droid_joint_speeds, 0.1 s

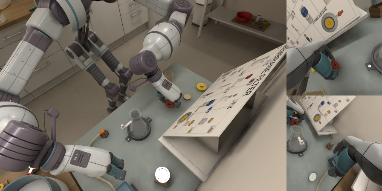R joints 39 71 14 96 83 -79 -18, 646 -634 1003, 0 0 -100, 94 34 0, 69, tips 21 13 153, 30 103 155, 6 103 155. L joints 106 0 -86 91 38 -102 81, 695 -250 888, 0 17 -98, -100 0 0, 23, tips 21 -28 153, 22 -87 155, 9 -56 79. Torso joints 399. Camera 848 -641 1525, -37 47 -80, 86 51 -9

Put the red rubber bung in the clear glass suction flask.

[0.00, 0.00, 0.00, 0.00, 0.00, 0.00, 0.00, 0.42, 0.000, 0.000, 0.000, 0.000, 0.000, 0.000, 0.000, 0.000, 0.000, 0.06, 0.00, 0.09, 0.06, 0.06, -0.11, -0.03, 0.93, 0.000, 0.000, 0.000, 0.000, 0.000, 0.000, 0.000, 0.000, 0.000, 0.000]
